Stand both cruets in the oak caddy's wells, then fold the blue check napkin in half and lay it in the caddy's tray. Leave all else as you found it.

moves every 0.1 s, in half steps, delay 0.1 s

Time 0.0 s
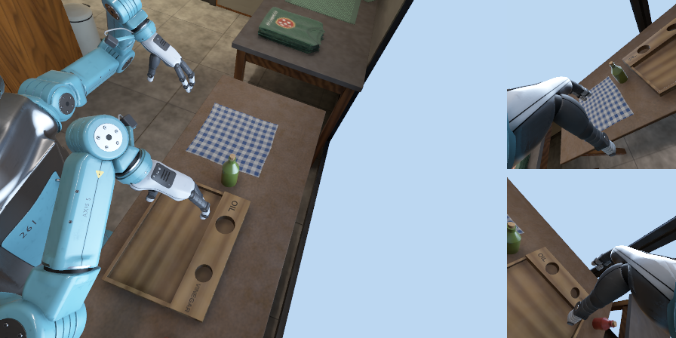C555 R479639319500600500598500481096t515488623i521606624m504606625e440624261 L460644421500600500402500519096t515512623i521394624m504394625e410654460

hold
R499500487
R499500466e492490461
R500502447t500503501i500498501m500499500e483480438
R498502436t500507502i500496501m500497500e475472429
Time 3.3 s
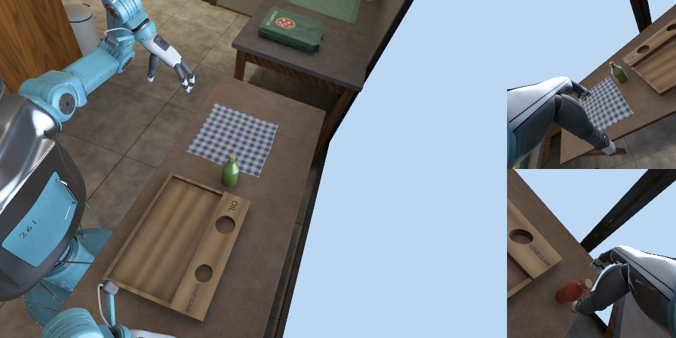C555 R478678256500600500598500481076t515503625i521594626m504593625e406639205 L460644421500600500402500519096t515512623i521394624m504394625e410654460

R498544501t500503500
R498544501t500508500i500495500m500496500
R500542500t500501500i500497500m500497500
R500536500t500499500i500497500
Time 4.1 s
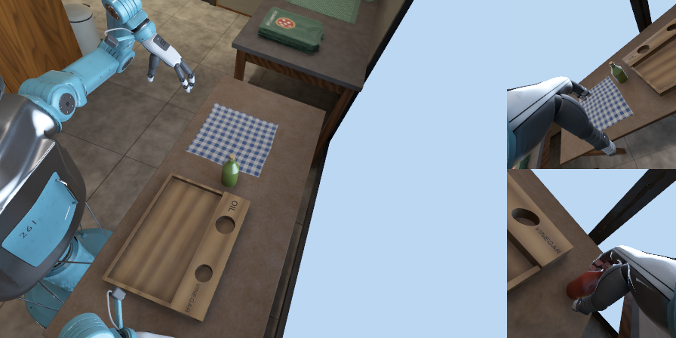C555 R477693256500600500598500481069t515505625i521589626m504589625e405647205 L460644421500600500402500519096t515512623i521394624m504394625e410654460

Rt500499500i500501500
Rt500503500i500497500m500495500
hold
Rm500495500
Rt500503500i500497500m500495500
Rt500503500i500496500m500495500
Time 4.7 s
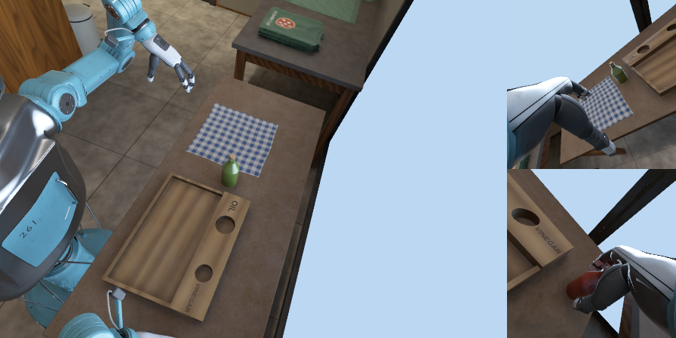C555 R477693256500600500598500481063t515507625i521586626m504584625e405647205 L460644421500600500402500519096t515512623i521394624m504394625e410654460

Rt500503500m500495500
Rt500503500i500496500m500495500
Rt500504500i500496500m500495500
Ri500496500m500495500
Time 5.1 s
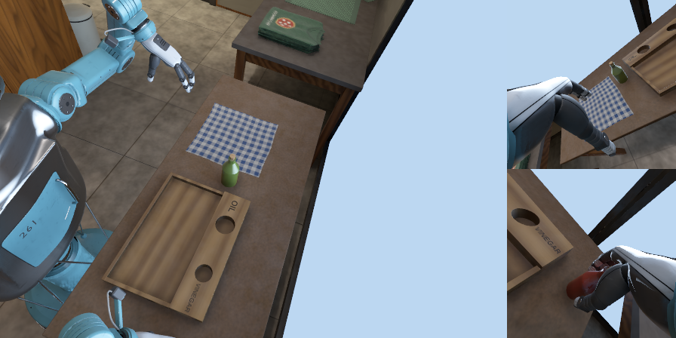C555 R477693256500600500598500481055t515510625i521582626m504578625e405647205 L460644421500600500402500519096t515512623i521394624m504394625e410654460

Rt500504500i500495500m500495500
Rt500504500i500495500m500495500
Rt500504500i500494500m500499500
Rt500505500i500494500m500501500
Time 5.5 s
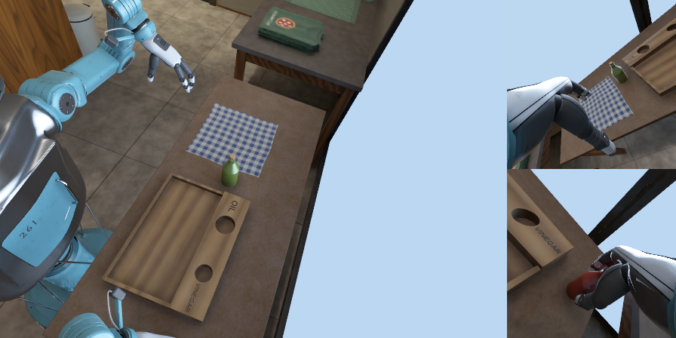C555 R477693256500600500598500481046t515515625i521577626m504573626e405647205 L460644421500600500402500519096t515512623i521394624m504394625e410654460

Rt500505500i500494500
Rt500505500i500499500
Rt500505499i500495499m500498499
Rt501512498i500490498m500495499
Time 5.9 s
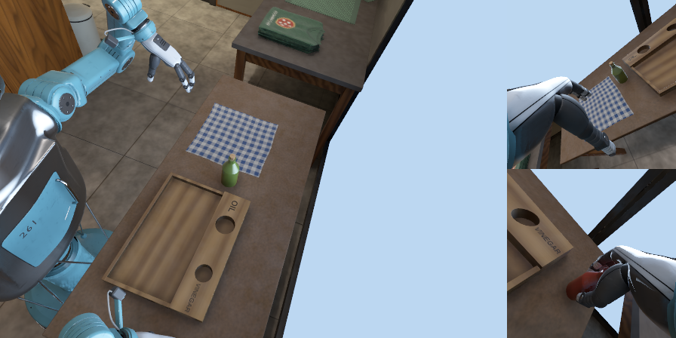C555 R477693256500600500598500481041t515518625i521573626m504574626e405647205 L460644421500600500402500519096t515512623i521394624m504394625e410654460

Rt501518496i500485496m500492498
Rt502519495i499485496
Rt502520495i499484496m500493498
Rt501514497i499489498m500495499
hold
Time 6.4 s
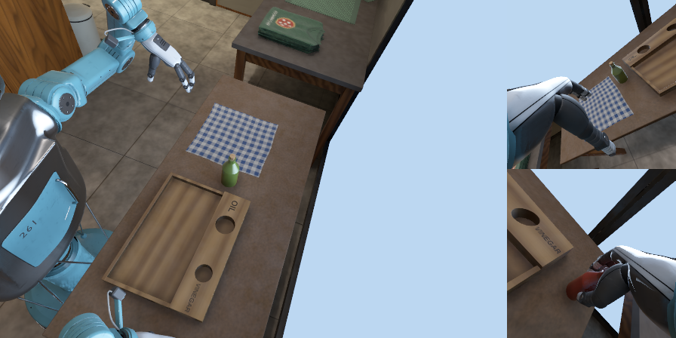C555 R477693256500600500598500481037t515520624i521571625m504571625e405647205 L460644421500600500402500519096t515512623i521394624m504394625e410654460

hold
R500492500
R500480500
R501468502
R501464502e503478501
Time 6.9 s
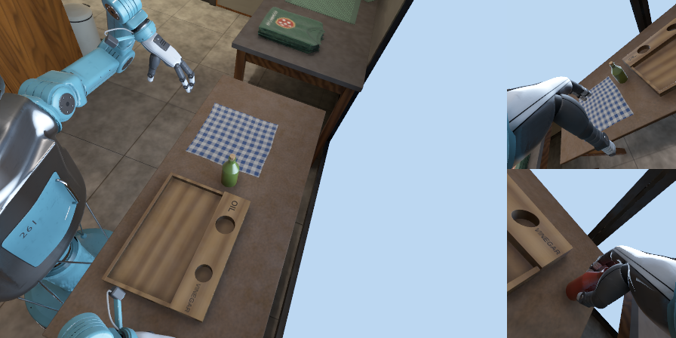C555 R477692256500600500598500481037t515519624i521572626m504571625e405646205 L460644421500600500402500519096t515512623i521394624m504394625e410654460

R501464502t501516497i500488497
R502462503t501518497i500487497
R504462511t502520495i499485496m500494498
R507462521t502521495
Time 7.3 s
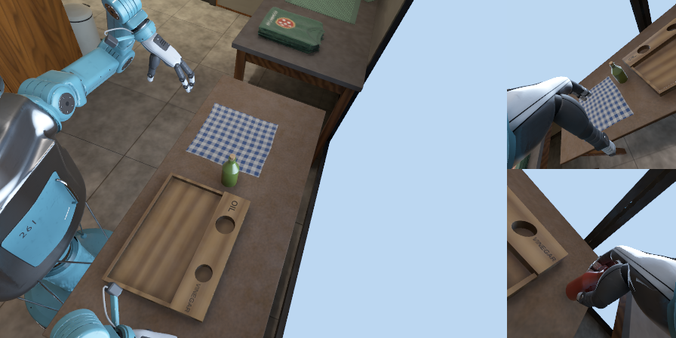C555 R478684256500600500598500481037t515519624i522571626m504571625e406642205 L460644421500600500402500519096t515512623i521394624m504394625e410654460

R513462531
R518468540
R520478544
R519490545
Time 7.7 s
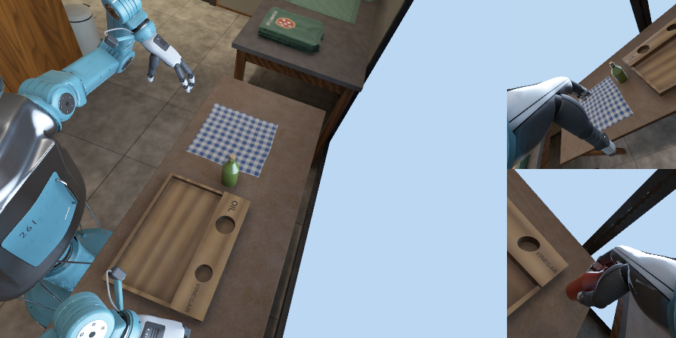C555 R480677263500600500598500481037t515520624i521571626m504571625e413639209 L460644421500600500402500519096t515512623i521394624m504394625e410654460

R520498546
R521500548e537492536
R522502550
R523500552
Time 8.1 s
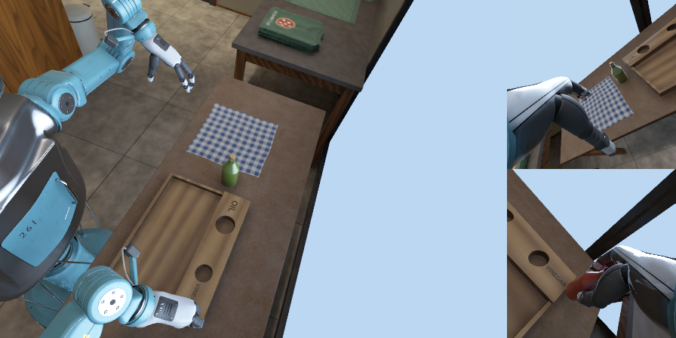C555 R485676273500600500598500481037t515520624i521571626m504571625e421638216 L460644421500600500402500519096t515512623i521394624m504394625e410654460

R523502552
R522502550
R521502548
R519502545
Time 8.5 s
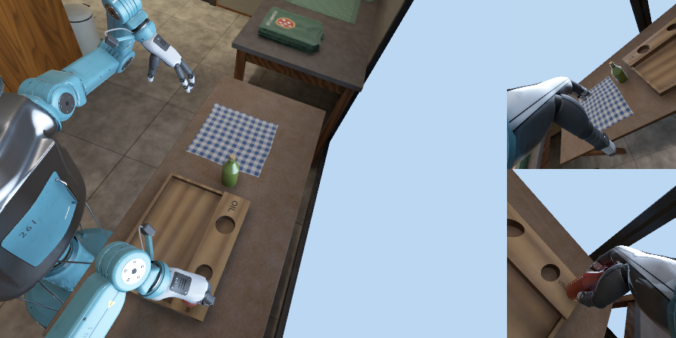C555 R490676284500600500598500481037t515520624i521571626m504571625e428638225 L460644421500600500402500519096t515512623i521394624m504394625e410654460

R517502541e523494535
R513504539
R513508534
R510514529
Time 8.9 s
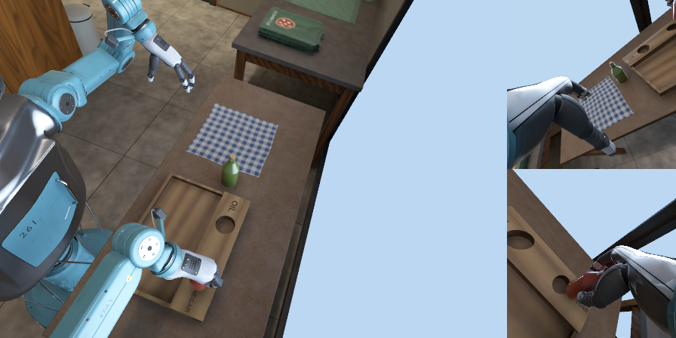C555 R493677293500600500598500481037t515520624i521571626m504571625e434637233 L460644421500600500402500519096t515512623i521394624m504394625e410654460

R508518526
R507518521
R506514515
hold
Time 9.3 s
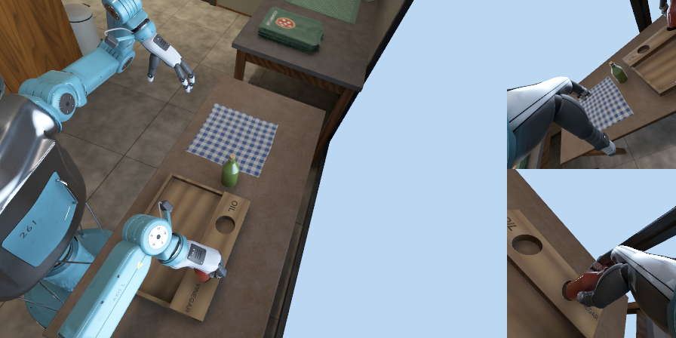C555 R495680298500600500598500481037t515520624i521571626m504571625e436639238 L460644421500600500402500519096t515512623i521394624m504394625e410654460

Rt501520495m501494498
hold
hold
hold
R499500498
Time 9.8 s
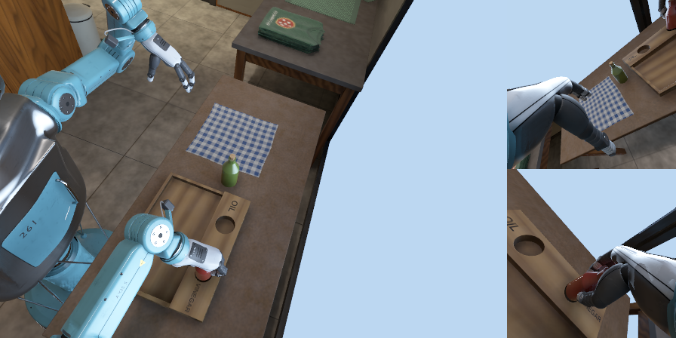C555 R496681299500600500598500481037t515520624i521571626m504571625e436640239 L460644421500600500402500519096t515512623i521394624m504394625e410654460

R499502498
R500504500
R500506500
R500508500
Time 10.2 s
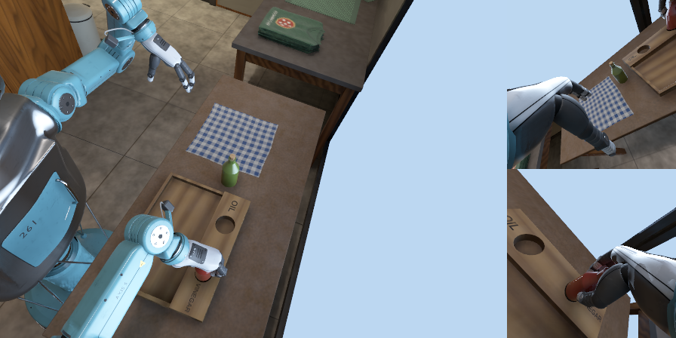C555 R496682299500600500598500481037t515520624i521571626m504571625e436640239 L460644421500600500402500519096t515512623i521394624m504394625e410654460

R499508498
R500508500
R500512500
R500514500
